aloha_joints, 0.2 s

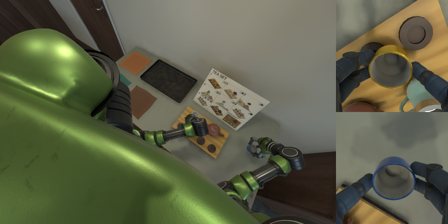R joints 25 3 103 37 -89 115, 491 -339 112, 1 -1 -100, -71 -70 0, 43, tips 0 -29 145, 12 31 147, -12 31 146. L joints -41 -9 114 -42 -105 -96, 361 70 101, 0 1 -100, 59 81 0, 43, tips 0 30 145, 12 -30 147, -12 -30 146. Torso joints 689. Base. Head 37 65. Camera 81 36 892, 33 25 -91, 61 -80 0
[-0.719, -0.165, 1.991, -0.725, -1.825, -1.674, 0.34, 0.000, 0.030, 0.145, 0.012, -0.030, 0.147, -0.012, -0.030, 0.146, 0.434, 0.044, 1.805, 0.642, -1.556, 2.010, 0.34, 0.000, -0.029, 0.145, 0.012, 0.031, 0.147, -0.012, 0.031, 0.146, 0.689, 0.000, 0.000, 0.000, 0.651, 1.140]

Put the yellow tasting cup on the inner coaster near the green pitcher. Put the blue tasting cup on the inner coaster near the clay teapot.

[-0.793, -0.135, 1.929, -0.716, -1.785, -1.659, 0.22, 0.000, 0.020, 0.142, 0.012, -0.022, 0.146, -0.012, -0.022, 0.145, 0.430, -0.004, 1.865, 0.656, -1.592, 1.997, 0.23, 0.000, -0.020, 0.143, 0.012, 0.023, 0.145, -0.012, 0.023, 0.145, 0.689, 0.000, 0.000, 0.000, 0.651, 1.140]
